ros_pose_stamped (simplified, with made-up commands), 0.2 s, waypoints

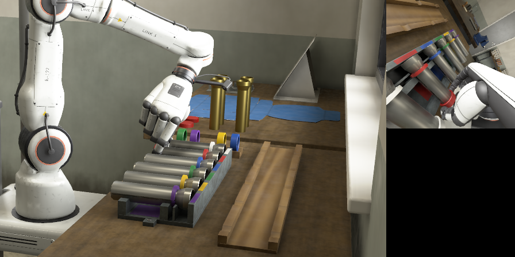R 323 127 51, -33 6 -94, 1 -100 -7, 31, tips 21 29 176, 21 99 178, 9 64 89, -14 61 79, -31 59 72. Camera 750 -1450 495, -20 95 -23, 97 22 5
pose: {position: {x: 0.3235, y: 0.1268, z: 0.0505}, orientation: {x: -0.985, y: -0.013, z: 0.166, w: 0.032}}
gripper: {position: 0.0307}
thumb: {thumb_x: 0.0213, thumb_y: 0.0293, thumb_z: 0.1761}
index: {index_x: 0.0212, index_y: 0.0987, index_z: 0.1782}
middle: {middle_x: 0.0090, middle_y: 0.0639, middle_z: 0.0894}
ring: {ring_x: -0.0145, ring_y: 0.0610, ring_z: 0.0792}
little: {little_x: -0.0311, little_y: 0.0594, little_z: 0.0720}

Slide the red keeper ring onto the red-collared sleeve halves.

pose: {position: {x: 0.3237, y: 0.1275, z: 0.0511}, orientation: {x: -0.985, y: -0.013, z: 0.166, w: 0.032}}
gripper: {position: 0.0164}
thumb: {thumb_x: 0.0213, thumb_y: 0.0313, thumb_z: 0.1756}
index: {index_x: 0.0213, index_y: 0.0968, index_z: 0.1777}
middle: {middle_x: 0.0090, middle_y: 0.0640, middle_z: 0.0894}
ring: {ring_x: -0.0140, ring_y: 0.0608, ring_z: 0.0796}
little: {little_x: -0.0304, little_y: 0.0594, little_z: 0.0720}
